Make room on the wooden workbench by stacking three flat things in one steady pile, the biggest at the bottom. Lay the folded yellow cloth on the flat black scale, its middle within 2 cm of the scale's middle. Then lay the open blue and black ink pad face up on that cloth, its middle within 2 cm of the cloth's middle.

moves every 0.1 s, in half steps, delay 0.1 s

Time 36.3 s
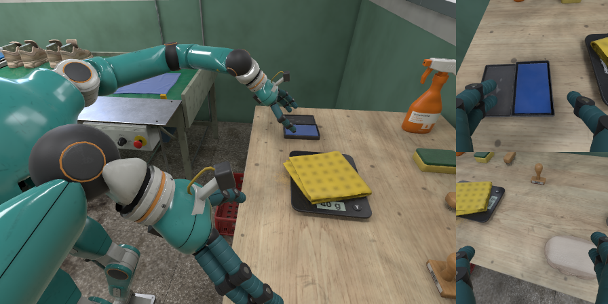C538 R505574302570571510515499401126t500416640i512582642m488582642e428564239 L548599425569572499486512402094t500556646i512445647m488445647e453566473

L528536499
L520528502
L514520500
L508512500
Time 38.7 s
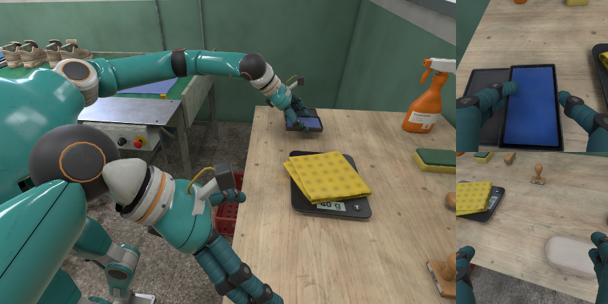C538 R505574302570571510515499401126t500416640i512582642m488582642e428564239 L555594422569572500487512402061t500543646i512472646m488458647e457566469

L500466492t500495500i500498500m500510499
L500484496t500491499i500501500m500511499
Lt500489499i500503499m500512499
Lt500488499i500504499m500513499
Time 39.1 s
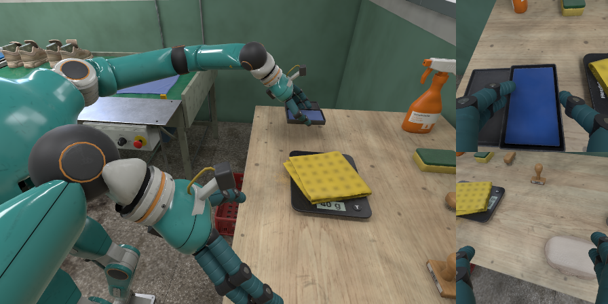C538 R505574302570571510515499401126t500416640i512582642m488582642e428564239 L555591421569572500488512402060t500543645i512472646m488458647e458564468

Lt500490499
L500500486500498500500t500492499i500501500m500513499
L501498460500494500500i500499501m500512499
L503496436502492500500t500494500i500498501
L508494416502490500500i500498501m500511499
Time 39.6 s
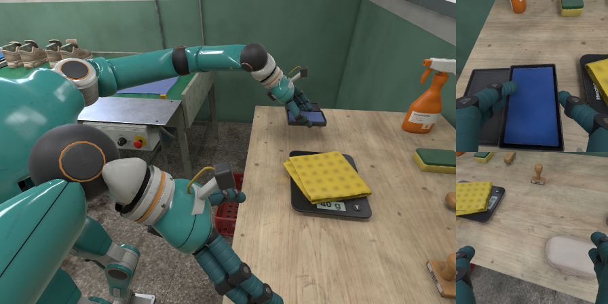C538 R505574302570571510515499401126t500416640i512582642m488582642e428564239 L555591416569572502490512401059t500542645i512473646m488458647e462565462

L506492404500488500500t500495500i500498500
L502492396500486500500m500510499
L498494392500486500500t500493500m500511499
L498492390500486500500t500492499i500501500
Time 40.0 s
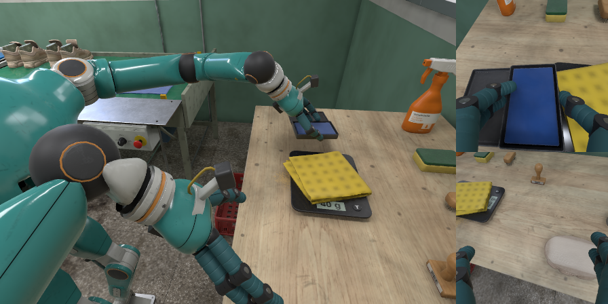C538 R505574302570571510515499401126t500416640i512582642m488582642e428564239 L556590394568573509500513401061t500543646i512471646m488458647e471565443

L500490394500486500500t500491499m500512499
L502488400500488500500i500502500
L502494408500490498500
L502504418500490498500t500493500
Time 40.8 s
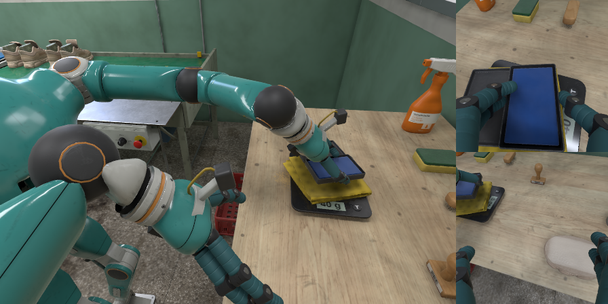C538 R505574302570571510515499401126t500416640i512582642m488582642e428564239 L557593359566573519515513402060t500543646i512472646m488458647e475564408

L498522500t500493499
L500510500t500492499i500501500m500512499
Lt500491499
L500500500
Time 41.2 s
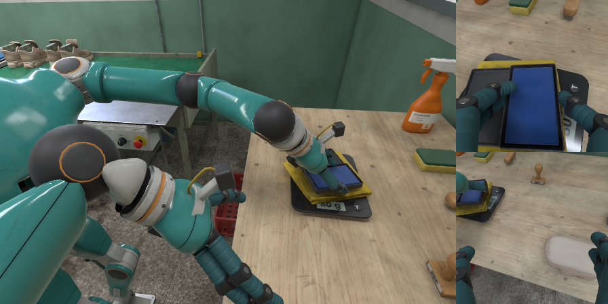C538 R505574302570571510515499401126t500416640i512582642m488582642e428564239 L557597359566573520515513402060t500543646i512472646m488458647e475565408

Lt500492500
Lt500496500m500506500
Lt500500499m500500501
Lt500501500i500498500m500498500
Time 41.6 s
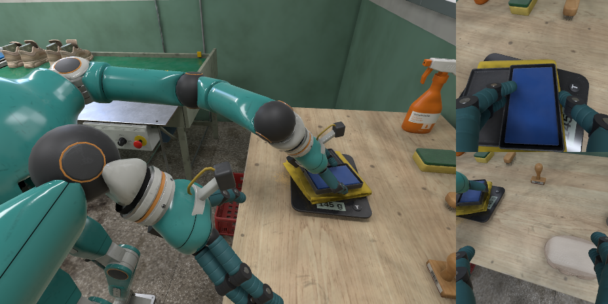C538 R505574302570571510515499401126t500416640i512582642m488582642e428564239 L557597359566573520515513402061t500543646i512472646m488458647e475565408

Lt500503500i500496500m500497500
Lt500504500i500495500m500496499
Lt500508500i500487500m500493499
Lt500513500i500476501m500487500
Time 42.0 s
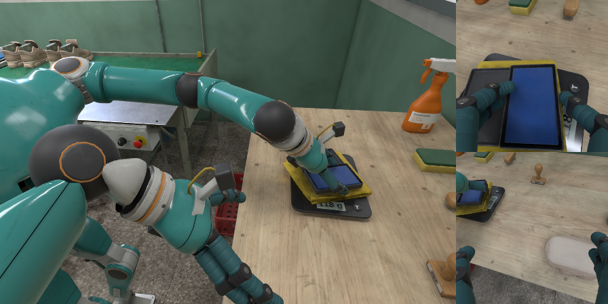C538 R505574302570571510515499401126t500416640i512582642m488582642e428564239 L557597359566573519515513402070t500548645i512467646m488453647e475565408

Lt500509500m500491500
Li500485500m500495500
hold
hold
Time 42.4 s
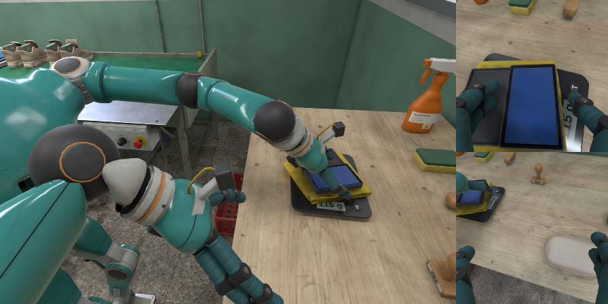C538 R505574302570571510515499401126t500416640i512582642m488582642e428564239 L557597359566573519515513402094t500556646i512447647m488445647e475565408

hold
L496492500
L488478498
L478460496
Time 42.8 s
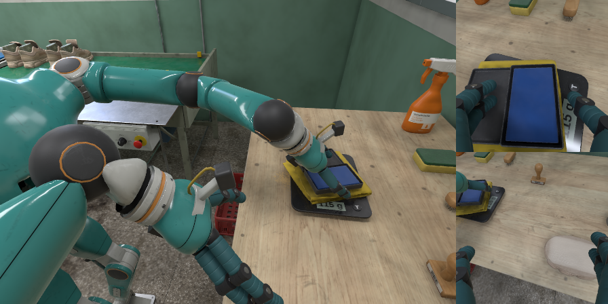C538 R505574302570571510515499401126t500416640i512582642m488582642e428564239 L556595359566573519515513402094t500556646i512445647m488445647e475564409

L472446493
L464438501
L456432511e501458530
L454436519e501456534
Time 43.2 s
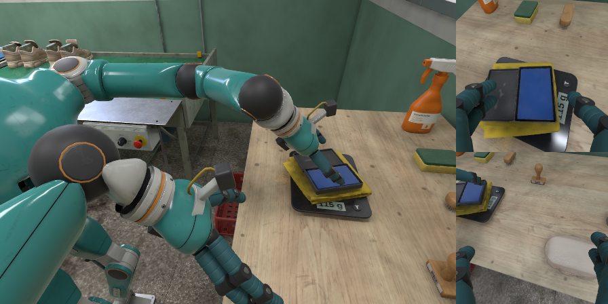C538 R505574302570571510515499401126t500416640i512582642m488582642e428564239 L548581359566572519515512402094t500556646i512445647m488445647e476557413

L459442523e499462532
L468450521e495460532
L476462519e495464524
L486476514
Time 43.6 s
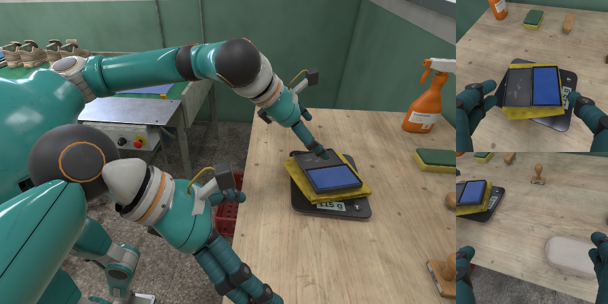C538 R505574302570571510515499401126t500416640i512582642m488582642e428564239 L540570364566572519515512402094t500556646i512445647m488445647e475549420

L494492506
hold
hold
hold
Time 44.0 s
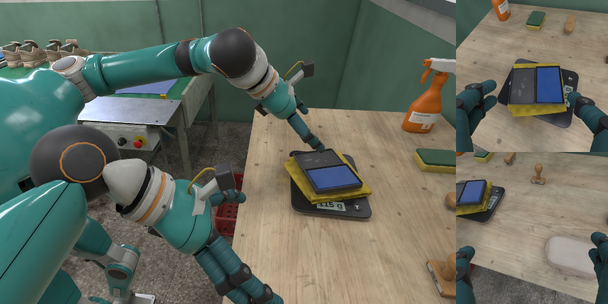C538 R505574302570571510515499401126t500416640i512582642m488582642e428564239 L539569365566573519515513402094t500556646i512445647m488445647e475548420

hold
hold
hold
hold
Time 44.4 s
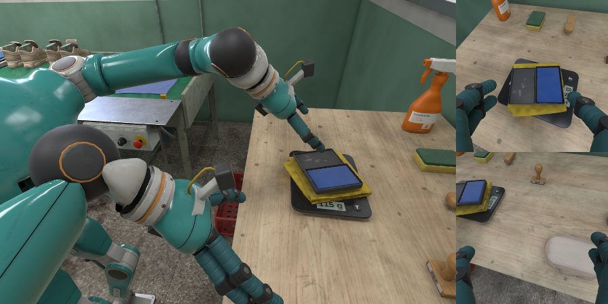C538 R505574302570571510515499401126t500416640i512582642m488582642e428564239 L539569365566573519515513402094t500556646i512445647m488445647e475548420

hold
hold
hold
hold
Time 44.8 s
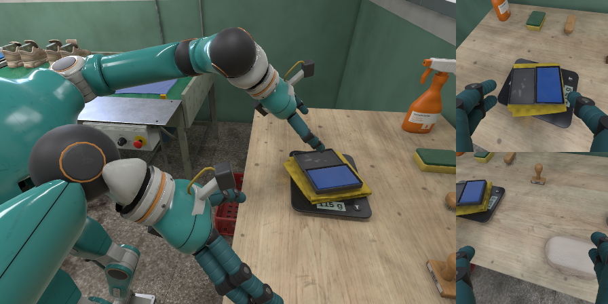C538 R505574302570571510515499401126t500416640i512582642m488582642e428564239 L539569365566573519515513402094t500556646i512445647m488445647e475548420

done
